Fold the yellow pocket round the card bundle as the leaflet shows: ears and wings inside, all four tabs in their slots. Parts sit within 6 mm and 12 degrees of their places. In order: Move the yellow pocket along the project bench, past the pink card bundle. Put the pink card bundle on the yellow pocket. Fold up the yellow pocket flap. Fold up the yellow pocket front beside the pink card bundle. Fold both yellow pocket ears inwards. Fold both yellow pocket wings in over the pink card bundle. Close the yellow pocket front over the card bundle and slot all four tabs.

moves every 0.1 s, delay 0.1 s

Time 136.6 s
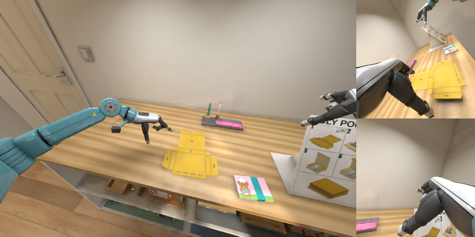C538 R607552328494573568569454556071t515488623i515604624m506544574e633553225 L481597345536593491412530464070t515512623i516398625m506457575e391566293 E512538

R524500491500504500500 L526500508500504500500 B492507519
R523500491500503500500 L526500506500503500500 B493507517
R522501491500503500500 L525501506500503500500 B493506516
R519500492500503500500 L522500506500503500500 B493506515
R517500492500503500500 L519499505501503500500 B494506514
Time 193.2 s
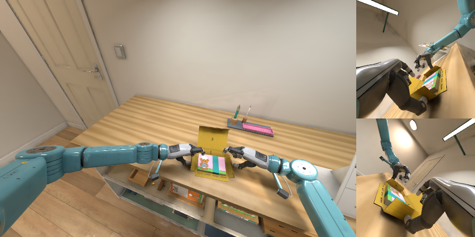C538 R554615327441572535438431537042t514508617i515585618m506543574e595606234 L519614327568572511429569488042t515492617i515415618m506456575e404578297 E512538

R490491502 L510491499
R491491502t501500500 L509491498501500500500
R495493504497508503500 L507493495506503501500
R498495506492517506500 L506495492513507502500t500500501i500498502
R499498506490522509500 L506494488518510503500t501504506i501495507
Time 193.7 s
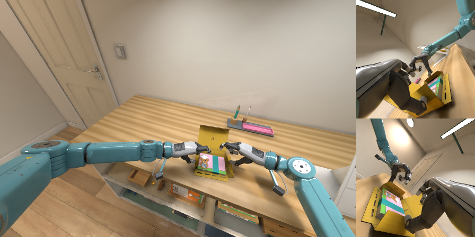C538 R550610329442572537443431544041t515508617i515585618m506543574e594606234 L524610325568572514428569495042t515492617i515415618m506456575e407575300 E512538

R500499506490524510500 L506492486519512504500t497504507i500498504
R501500505491524511500 L508495486519512506500t496505505i500497504
R502501504492523512500 L510499485520511509500t501501502i500500501
R503502503494522511500 L511502485522508510500t502504501i500494502
R503501502496520509500 L512504486524503511500t504501500i501497501
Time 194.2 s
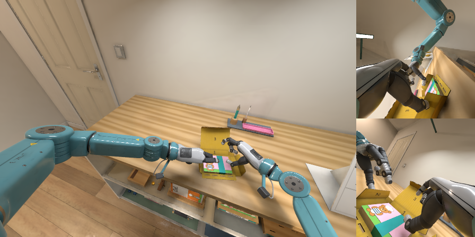C538 R551610332446569549482434573041t515508617i515585618m506543574e589611224 L528608318563572527423555534050t514498624i515410625m506456575e411566306 E512538

R502501501497516508500 L513506488524496512500t500505500i500495501
R503502500497512507500 L514507492522490514500t500509499i500492499
R502502500498507504500 L513508496519486515500t500512498i500489498e548472516
L510508501516484515500e552478511
R500501500 L507508504513482514500e551485506
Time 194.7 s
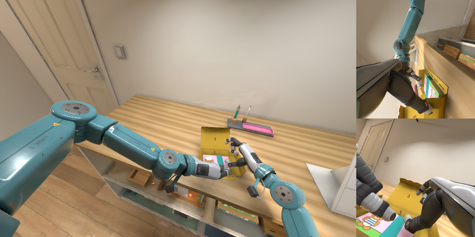C538 R552610333451565558507437577041t515508617i515585618m506543574e576616218 L534612315539568562409519537067t515509624i515397624m506456575e428553314 E512538

R501500500 L506508506509482514500t500502500e547494501
R510495499495496498500 L504506505505488510500e530500499
R523490498489491495500 L502502501502495504500
R532485505484487491500
R536483515480484489500 L500500500
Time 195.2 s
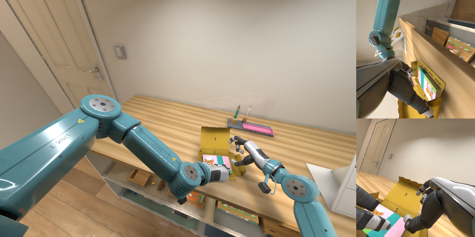C538 R559608332450573546497445584041t515508617i515585618m506543574e583614222 L535614317514564576402500519072t515513623i515395624m506456575e446549315 E512538

R530486527479483489500e540459565
R519490536479483489500e520455573
R503495539479484489500
R490498538479484488500
R479501531480484488500
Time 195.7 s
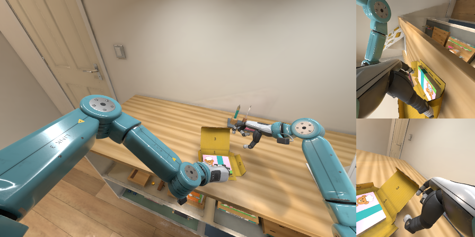C538 R568604346460592498461484591041t515508617i515585618m506543574e599592256 L535614317514564575402500519072t515512623i515395624m506456575e446550315 E512538

R473501523481485489500
R472501513483487490500
R474500506486488491500
R483501502491492494500
hold
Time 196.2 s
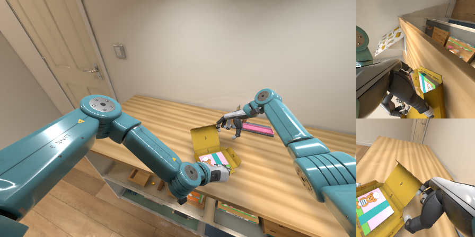C538 R556604353482590461439520577041t515508617i515585618m506543574e582566283 L535614317514564575402500519072t515512623i515395624m506456575e446550315 E512538

hold
R501500500
R500500500
hold
hold
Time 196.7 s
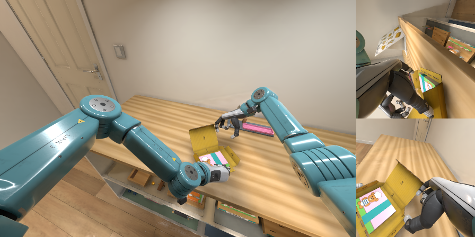C538 R555604353483590460439522576041t515508617i515585618m506543574e579563285 L535614317514564575402500519072t515512623i515395624m506456575e446550315 E512538

hold
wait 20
R509498502 L498492498
R517496502t500498502i500503504 L497485495500499500500
R518492496502499499500t500494506i500509507 L502485493498494500500
R516490489503497499500t500491506i500507506 L508491492496489500500
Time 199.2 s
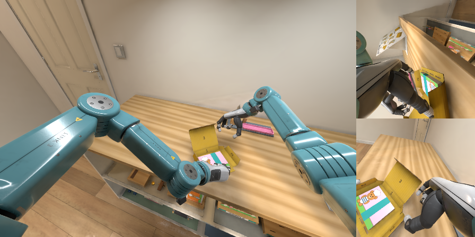C538 R559604354483590460439522576042t515508618i515586619m506543574e580561286 L534611316514564575402500518072t515512623i515395624m506456575e446548316 E512538

R515493484504495499500t499493504i501505503 L512497492495487500500
R512496483505495499500t501496502i500502501 L513501493495487500500
R510498483505495499500t502498501 L513506494495486500500
R509498483505495499500t502498500 L513510497496486500500e526511492
R508499483505495500500t499499500 L512513500496487500500
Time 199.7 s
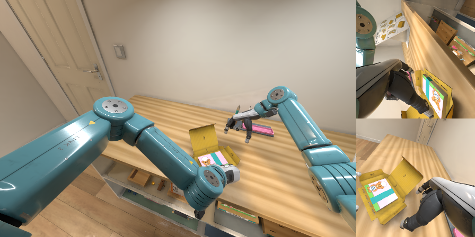C538 R566600346488594467434517573056t516499624i515596625m506543574e590570278 L539610313497571571400501495072t515512623i515395624m506456575e458551314 E512538

R506500483505495500500 L510515503496487499500e516521491
R505501483505495499500 L507516505495487499500e509529491
R505501484505495499500 L505516506496489500500e505529491
R505501483504495499500 L503514504498493500500e502523493
R504501483504494499500 L502512503e500517495
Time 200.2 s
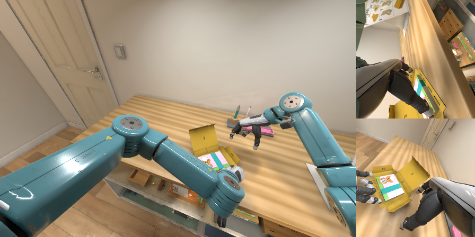C538 R570601338492597476427511568057t515498624i515596626m506543574e598578269 L544618314481576562404500472072t515512623i515395624m506456575e466563309 E512538

R502502483505494499500 L501511503e497514496
R502503483505495499500 L499511502e496514496
R501504483505495499500 L499508501e496512497
R500504483505495500500 L499505501e496509498
R499505484505495500500 L498503500500502500500e494505500
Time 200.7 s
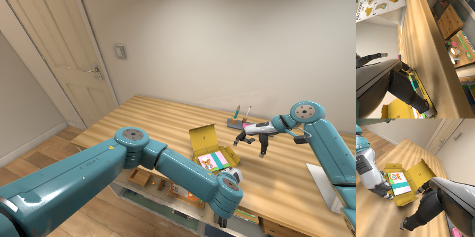C538 R571602329496599485421507561057t515498624i515596626m506543574e603583261 L544624315480576561405500469072t515512623i515395624m506456575e465570306 E512538

R499506484505495499500 L496502499500504500500
R498507485505495499500 L493502497500508500500
R496508486505495499500 L490502496500512500500i502500500
R495509487504495499500 L488502496499515500500t502500500
R495509489504496499500 L487502496499516501500
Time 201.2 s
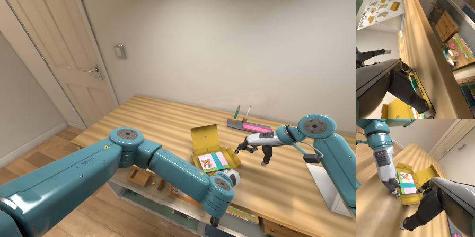C538 R570605321499600495416502554057t515498624i515596626m506543574e607588251 L542624314487576564402500480072t514512623i514394623m506456575e459571308 E512538

R496507492503497499500 L486502495500517501500t503501500i502501501
R497505494503497500500 L486502495500517500500i502502501
R498503497 L487502496499515500500i502503501e476488507
L488502497499513500500t503502500e480487505
L491502498499510501500t503501500i501504501e484491503
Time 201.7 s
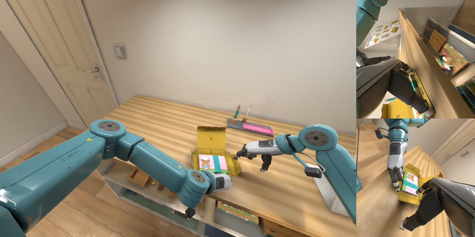C538 R568608317500600501413500549057t515498624i515596626m506543574e607591246 L536624312506576564400500509072t514512623i515394623m506456575e446566312 E512538

L494502499500507501500i501505502e489495502
R499501500 L496503500t503501500i501506502e495497501
Li502507502e498499501
R500500500 Li502508502
Li502508502
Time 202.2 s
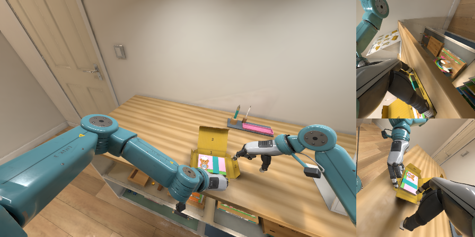C538 R568609317500600500413500549057t515498624i515596626m506543574e607591246 L534624311513576564402500520072t515513623i515397624m506456575e441563313 E512538

L499503500499500501500i502507502
Lt502499500i502508502
Li503509503
Lt502498501i503509503
Li503510503
R499502502502500503500 Li503510502
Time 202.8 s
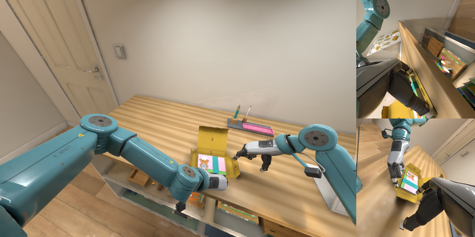C538 R568608317500600500413500549057t515498624i515596626m506543574e607591246 L534623311513576563402501520071t516514622i515400625m506456575e441563313 E512538

R498504504505500509500 Li503509502
R497506506509500516500 Lt502498501
R496507508512500521500 Lt501497501i503506501
R495508508513500523500
R494509507513500523500
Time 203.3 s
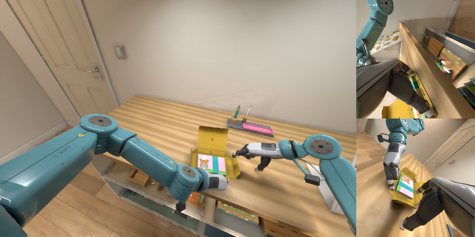C538 R566610320479597512416475548057t515498624i515596626m506543574e605596240 L534623311514576563402501520069t516513623i515402626m506456575e441563313 E512538

R493509506513500523500
R492508504513500522500
R491507503510500517500
R489506504506500511500 Li504507502
R488505503503500506500
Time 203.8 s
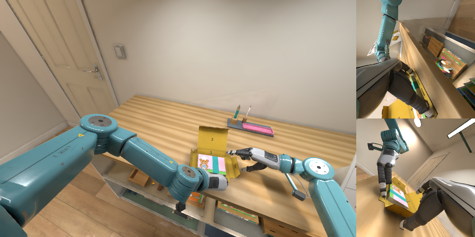C538 R561614323443576532434435537057t515498624i515596626m506543574e595606234 L534623311514576563402501520068t516512623i515402625m506456575e441563313 E512538

R488503502
R491501502 Li503508502
R493500502 Lt500498500
R495498501
R496496501 Li503507501
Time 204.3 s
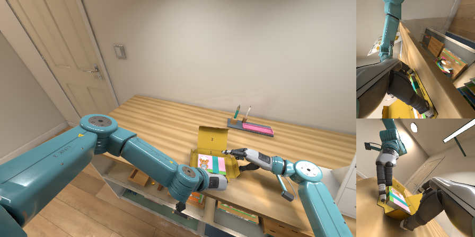C538 R555615324440572534437431535057t515498624i515596626m506543574e591608234 L534623311514576563402501520067t516512623i516403626m506456575e441563313 E512538

R496494501t501500500 Li503506501
R496493501
R497495501 Lt501500500
hold
R499499500 Lt501499500
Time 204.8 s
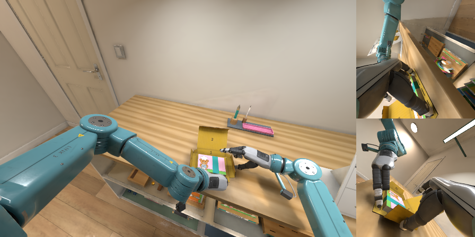C538 R554612325440572534437431535058t515497624i515596626m506543574e591608234 L534623311514576563402501520066t515511623i516403626m506456575e441563313 E512538

hold
Lt501497500
Rt501502501 Lt501497501
hold
Li503507502
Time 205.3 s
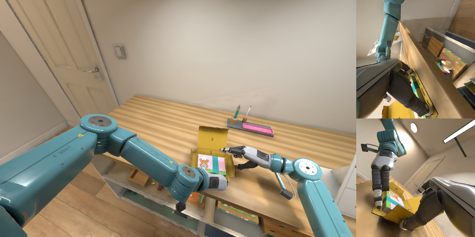C538 R553612325440572534437431535058t515497624i515596626m506543574e591608234 L534623311514576563402501520065t515510623i516402626m506456575e441563313 E512538

R499499501t501502500 Lt502498500
R497498501
R496497501
R495496501 Lt502498500
R494497502 Lt502498501
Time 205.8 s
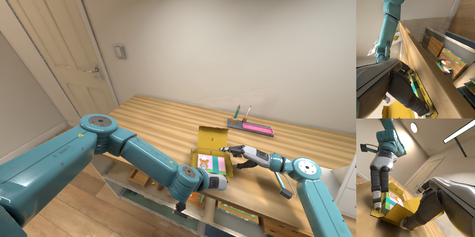C538 R552611325440572534437431535056t515498625i515596626m506543574e590608235 L534623311514576563402501520064t515509623i516403626m506456575e441563313 E512538

R493499502 Li503506501
R493501501 Lt503498501i503505501
R493502501
R493503501t500499500 Lt503499500
R493503502
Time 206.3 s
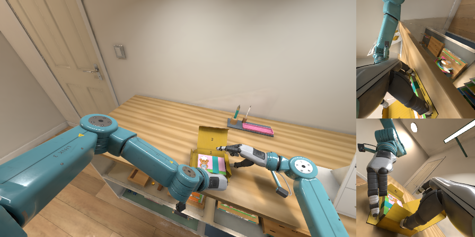C538 R549610325440572534437431535055t516500625i515596626m506543574e589609235 L534623311513576563402501520064t515508623i516402626m506456575e441563313 E512538

R494503502 Li503505501
R495503502t499498500 Lt503500500
R497502501
hold
hold
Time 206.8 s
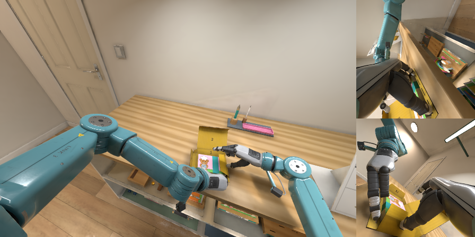C538 R546611326440572534437431535057t515497625i515596626m506543574e588609235 L534623311513576563402501520064t515508623i516402626m506456575e441563313 E512538

hold
Rt500500499 Li503506502
hold
Rt501500499 Lt504500500
R499501500 Li503506501
R497501500t501501500 Li503505501
R496501501
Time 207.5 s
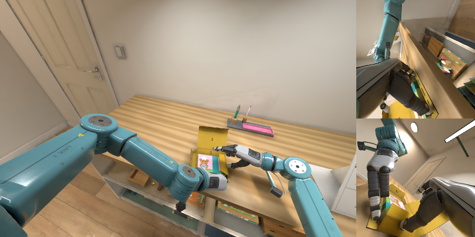C538 R546611326440572534437431535058t515497624i515596626m506543574e588609235 L534623311514576563402501520064t515508623i516403626m506456575e441563313 E512538

R497501501t501501501 Li503504501
R501500500
R504499499
R509499499
R513499499 Lt504500499
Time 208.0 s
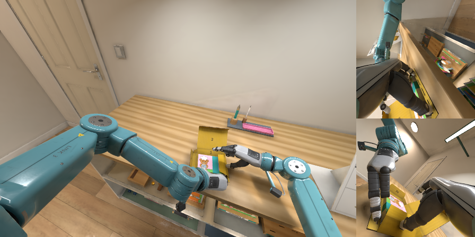C538 R546611326440572534437431535057t515498624i515596626m506543574e588609235 L534623311513576563402501520064t516508623i516402626m506456575e441563313 E512538

R515500498 L498502499
R515501496t499501500 L498497498
R512502496t499505500i500496500 L493493496497502497500t506499501
R509503497i500495500 L486489494494505491500t499501501
R504506498t500505500i500491493 L479487495491507486500t496503501i498492498
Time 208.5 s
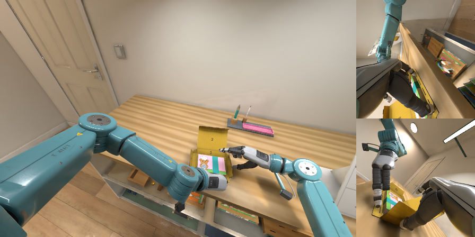C538 R553611324439572534437431535055t515499624i515595626m506543574e590608234 L533622310515577562402502521062t520508622i518406627m506456575e438562313 E512538

R500509500t500504497i500496498 L475487498489508483500i497489497
R499507500t500504495i500496494 L474488504488508483500t497503500i497489497
Rt500504495i500500499 L475489510488508483500
R500501500t500503502i500496499m500500499 L482492515489508483500
Rt500498501i500500498m500501500 L489495518490508484500
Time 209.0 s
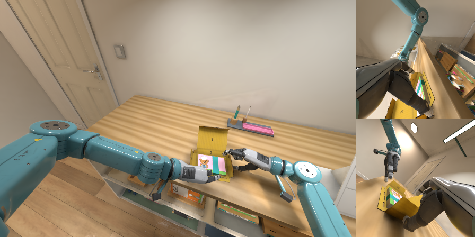C538 R554614323439572534437431535042t515507620i515586620m506543574e590609233 L522615310545579542411535530072t516512623i515395624m506456575e410564306 E512538

Rt500500498i500501500 L496497518492506488500
Rt500504496i500498500m500500499 L501499515495503493500
Rt500501497i500500499m500499500 L503501508498501497500
Rt500501500i500498499
Rt500497500i500502499m500500501 L500500500
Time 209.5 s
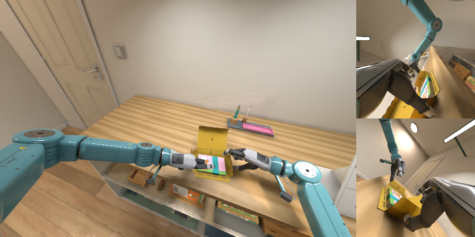C538 R554614323439572534437431535039t515510619i515584620m506544573e590609233 L520613317562573528422554532072t516513623i515394624m506456575e405567302 E512538

Rt500499498i500501499
hold
R498500500 L503499501
R496500500 L507498501
R496500502499504501500 L510495500
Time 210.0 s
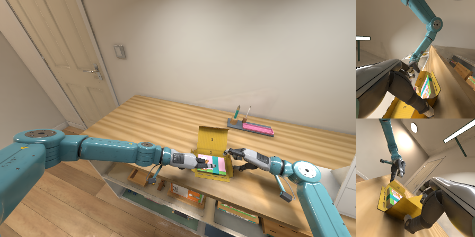C538 R553614324439572534437431535041t515508617i515585618m506543574e590609233 L521613317562573529422554532072t516513623i515394624m506456575e405567303 E512538

R497499503496509503500 L510492499
R499498504494513504500 L509490499
R500499504493514505500 L510490498
R500500504493514506500 L510492498
R501500504494514507500 L509494498
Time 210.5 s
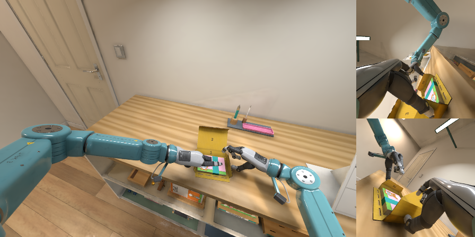C538 R552614325442572538450431553041t515508617i515585618m506544574e588611229 L526608317562573529422554532073t516513623i515394624m506456575e409565306 E512538

R502500504494513506500 L508496498
R501500503495512506500 L508498498
R501501502496511505500 L508502496508501503500
R501501501497509504500 L509507491518503507500
R500500501498505503500 L510509491522498511500
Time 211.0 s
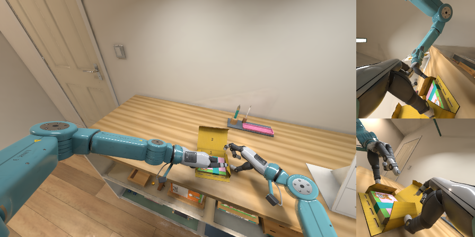C538 R553614327444570544471433568041t515508617i515585618m506544574e584613223 L531608315560572534421549537073t516513623i515394624m506456575e413564308 E512538

L511510495522491514500e528492511
L510509499519486515500t499499500e536492511
L509508501516484515500e541495509
L507508504513483515500e543498506
L506509506510483514500e545499504
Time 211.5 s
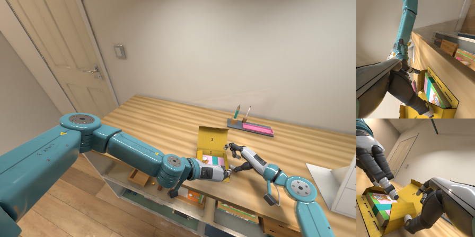C538 R553614328443569545474433570041t515508617i515585618m506544574e582614222 L535613315531567567406513531072t515512623i515394624m506456575e429562313 E512538

L504506505506487510500
Lt501500500
hold
hold
hold
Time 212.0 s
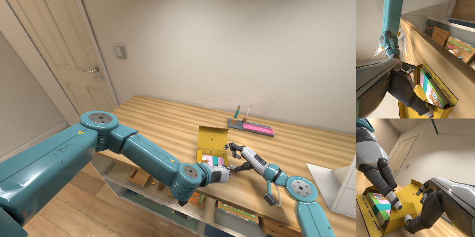C538 R553614328444569545474433570041t515508617i515585618m506544574e582614222 L536614317513564576402500518072t515512623i515394624m506456575e442561314 E512538

hold
hold
L500500500500500502500
L501500500500500503500
R502500500 L501500500501500503500
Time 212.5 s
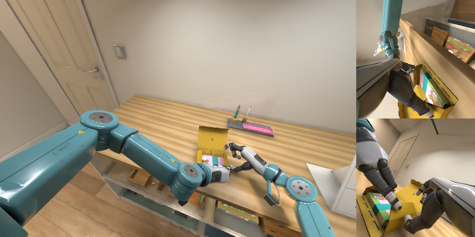C538 R553614328443569545474433570041t515508617i515585618m506544574e582614222 L535614317512564576402498518072t515512623i515394624m506456575e442560314 E512538

R505500500 L500500499501500503500
R509499500
R512497501499500499500
R519491505494498496500
R527484511489496492500
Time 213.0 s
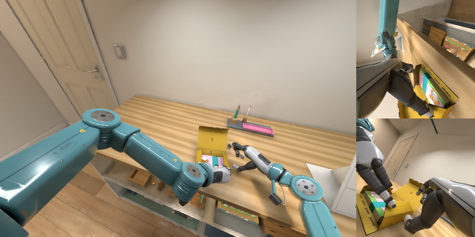C538 R557613328444570544473435571041t515508617i515585618m506544574e584613222 L535614317510564576402495518072t515512623i515394624m506456575e444559314 E512538

R533480520484494490500
R535479528480493488500
R528482537479493487500
R516487543479493487500
R497493544479493487500
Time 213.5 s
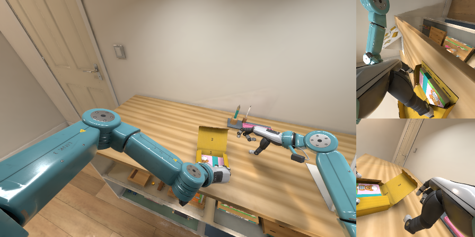C538 R573604341457590511453468582041t515508617i515585618m506544574e601596247 L535614317510564576402495518072t515512623i515394624m506456575e444559314 E512538

R480498539480493486500
R467501528481493486500
R462502518482493487500
R463502508484494489500
R467501501487495491500
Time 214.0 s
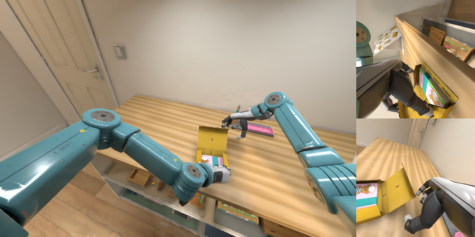C538 R561604355480594472440511579041t515508617i515585618m506544574e588570279 L535614317510564576402495518072t515512623i515394624m506456575e444559314 E512538

R480500498492498494500
hold
L501500500
hold
hold
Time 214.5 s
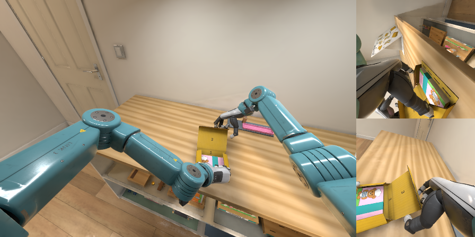C538 R554604354488592462439523575041t515508617i515585618m506544574e579563285 L535614317510564576402495518072t515512623i515394624m506456575e444559314 E512538

hold
hold
R498492492500499502500 L499499500
R496485484500498503500 L498499501499500499500
R496484478500497503500
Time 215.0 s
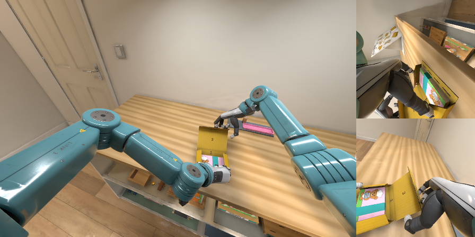C538 R554602352487592462438522575041t515508617i515585618m506544574e581565284 L535614317510564576402495518072t515512623i515394624m506456575e444559314 E512538

R496486475500497503500 L500500500500500499500
R497489474500497503500 L500501499
R497492473500496503500 L500503499501500499500
R497495472500496503500 L500507500502500498500
R496498472500497503500 L500509500502500497500
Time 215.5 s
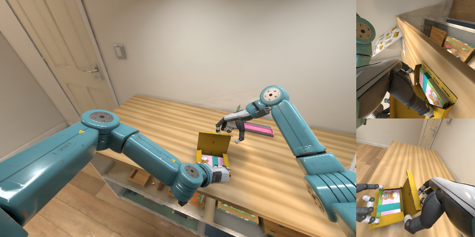C538 R552596338484591463432517571041t515508617i515585618m506544574e589574277 L535615317512563576402497518072t515512623i515394624m506456575e443560314 E512538

R496501472500497503500 L500507500503500497500
R496503473500497503500e512514482 L499506500503500498500
R497505477500497502500e515508483 L499504500503500499500
R498507481500497502500 L500502500503500500500
R498508483500497502500
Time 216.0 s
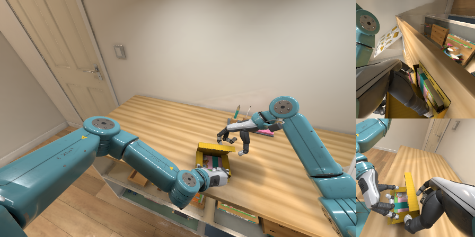C538 R550597324483591463428514568042t515508617i515586618m506544574e595583268 L535618317514559579402500518072t515512623i515394624m506456575e442565313 E512538

R498509484500498503500 L500501500502500499500
R498509485 L500501500502500499500
R498508487500499501500 L500501500502500500500
R499505493 Lt501500499
hold
